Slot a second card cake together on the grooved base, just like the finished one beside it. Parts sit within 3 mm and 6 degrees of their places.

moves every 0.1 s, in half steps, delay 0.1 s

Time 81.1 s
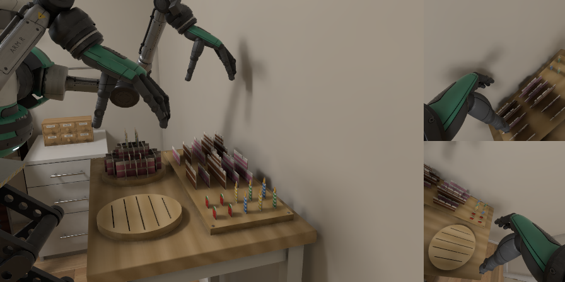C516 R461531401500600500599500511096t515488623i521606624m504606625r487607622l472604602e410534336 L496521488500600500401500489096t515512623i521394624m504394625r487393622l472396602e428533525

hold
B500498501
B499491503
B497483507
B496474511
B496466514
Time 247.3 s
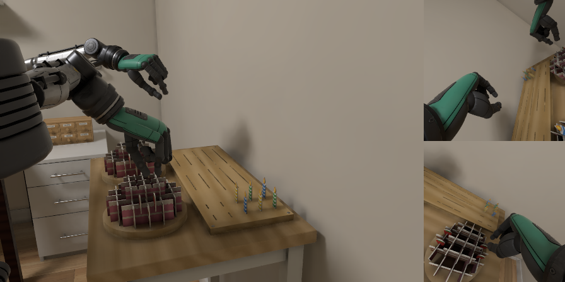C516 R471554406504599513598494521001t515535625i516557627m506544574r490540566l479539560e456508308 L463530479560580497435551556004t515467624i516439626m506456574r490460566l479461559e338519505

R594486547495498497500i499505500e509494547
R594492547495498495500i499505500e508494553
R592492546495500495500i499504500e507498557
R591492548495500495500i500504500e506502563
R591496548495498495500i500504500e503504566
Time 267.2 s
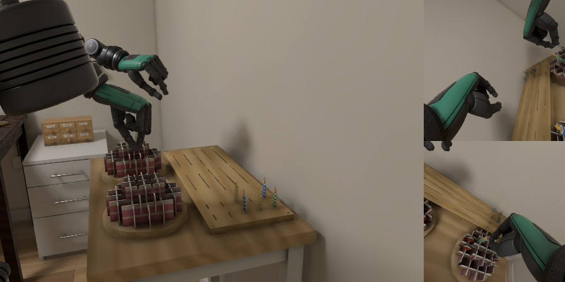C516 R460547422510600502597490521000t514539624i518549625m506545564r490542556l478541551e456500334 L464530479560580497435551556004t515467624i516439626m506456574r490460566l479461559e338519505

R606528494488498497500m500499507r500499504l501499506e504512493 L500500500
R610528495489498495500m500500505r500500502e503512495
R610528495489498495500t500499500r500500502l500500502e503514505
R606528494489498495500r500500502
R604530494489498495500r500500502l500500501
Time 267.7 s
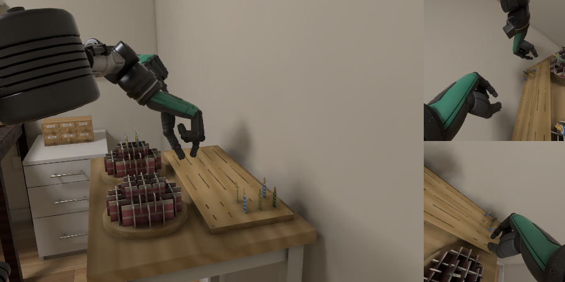C516 R487553421512599491597491524002t515535625i516559626m506543574r490540564l479539559e457502333 L464530479561580498435551556004t515467624i516439626m506456574r490460566l479461559e338519505

R602528495489498495500r500500502
R587534496491498496500
R568538498493498496500e500518525
R539540499
R514536501
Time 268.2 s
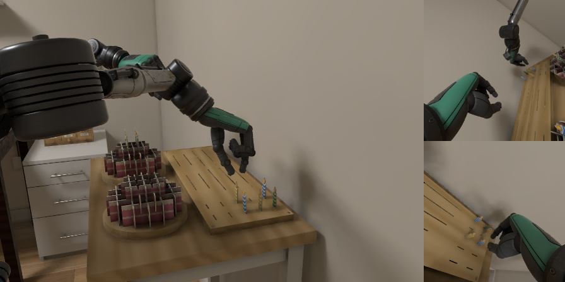C516 R512562419514597482596491526002t515535624i516559626m506543574r490540566l479539560e458508339 L464530479560580497435551556004t515467624i516439626m506456574r490460566l479461559e338519505

R502524500
hold
hold
hold
R500510498
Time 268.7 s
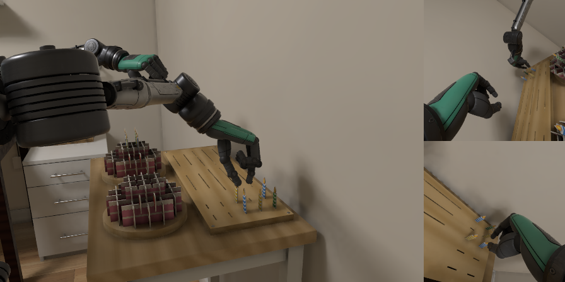C516 R514567419515597482596490526002t515535624i516559626m506543574r490540566l479539560e458511340 L463530479560580497435551556004t515467624i516439626m506456574r490460566l479461559e338519505

R501520494500500502500
R501526494
R501522494500498502500
R499514496
R499506498
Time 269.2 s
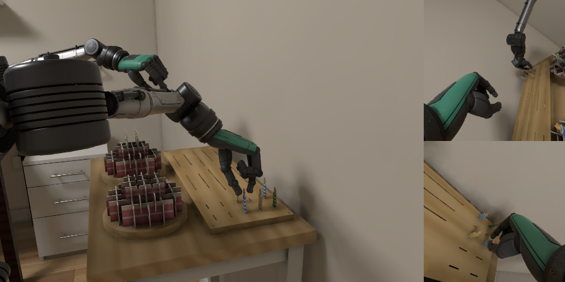C516 R514572418514597481596492527002t515535624i516559626m506543574r490540566l479539560e458513339 L464530479560580497435551556004t515467624i516439626m506456574r490460566l479461559e338519505

R500504500
hold
hold
hold
Rt500505500i501493500
hold
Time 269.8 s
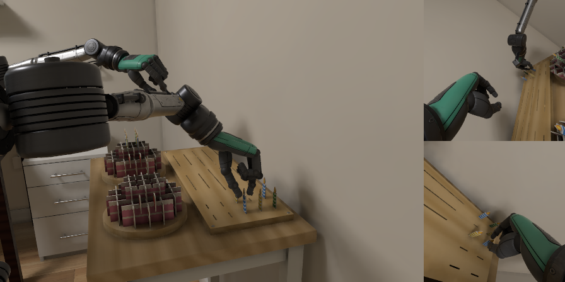C516 R514573418514597481596492527001t515535624i516559626m506543574r490540566l479539560e459514339 L464530479560580497435551556004t515467624i516439626m506456574r490460566l479461559e338519505

Rt500505500i501492499
Rt500505500
Rt501503498i501494498
Rt501508497i502490497m500500498r500500498l500500498
Rt501512495i502486495m500500497r500500497l501500497
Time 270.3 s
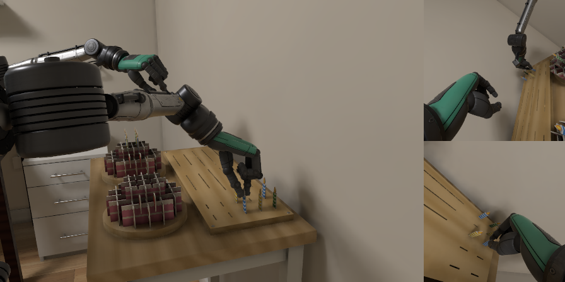C516 R514573418514597481596492527000t515539625i517552626m506543574r490540566l479539560e459514339 L463530479560580497435551556004t515467624i516439626m506456574r490460566l479461559e338519505

Rm500500497r500500497
Rt501513495m500500497r500500497l501501497
R500496500m500500497r500500497
R500494500m500500497r500500497l500500498
R500490502m500500497r500500497l500500498
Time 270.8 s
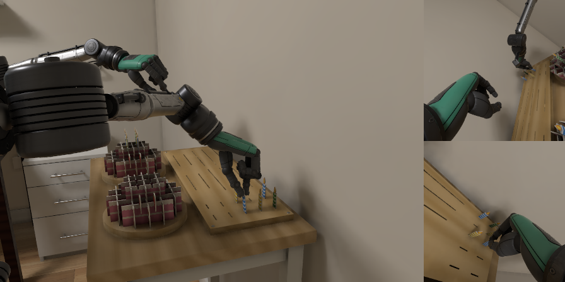C516 R514573418514597481596492527000t515539624i517551625m507543569r490540561l479540555e459514339 L464530479560580497435551556004t515467624i516439626m506456574r490460566l479461559e338519505

R499486504
R499480504m500500497r500501497l500501498
R497476505
R497480503
R498488501m500501498r500501499l500501499
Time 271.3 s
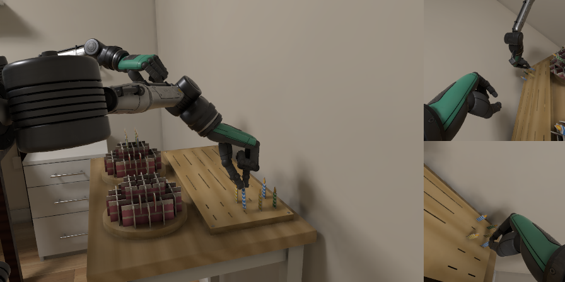C516 R514568419514597481596492527000t514539624i517551625m507544565r490541557l479541552e458512339 L463530479560580497435551556004t515467624i516439626m506456574r490460566l479461559e338519505

R500496500
hold
Rt502512496r499501499
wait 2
R500496500
R500490500
R500476500e498482501
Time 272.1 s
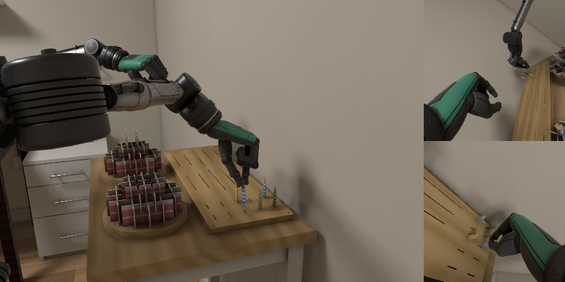C516 R514567419514597481596492527000t514539624i517551625m507545563r490542556l478542551e458512340 L463530479560580497435551556004t515467624i516439626m506456574r490460566l479461559e338519505

R498460500
R494438499
R488418499
R469410501503502503500
R440418502507502504500t503513496i502489496e492460480
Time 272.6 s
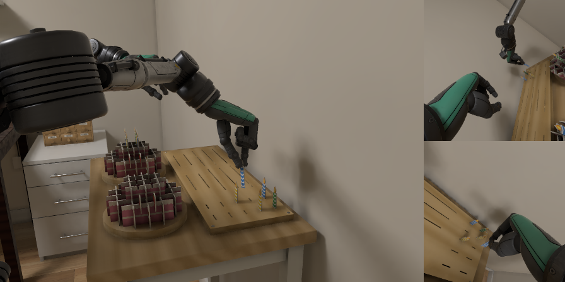C516 R513555419514597481596491527000t514539624i517551625m507545563r490542556l478542551e457506339 L464530479560580497435551556004t515467624i516439626m506456574r490460566l479461559e338519505

R415434502509502504500e492460473
R400450505511504505500e493468478
R392464505511504505500e496480483
R390470505511504505500e493478486
R392474505513504505500
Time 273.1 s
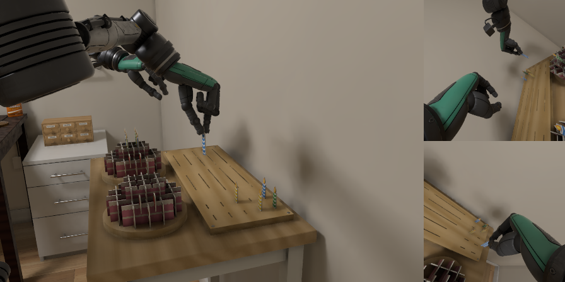C516 R491538421511599490597492524000t515539624i517551625m507545563r490542556l478542551e456497333 L463530479560580497435551556004t515467624i516439626m506456574r490460566l479461559e338519505

R390476505513504505500
R392494503511504505500
R398516505511502505500e498496510
R419542503509502506500
R454562502
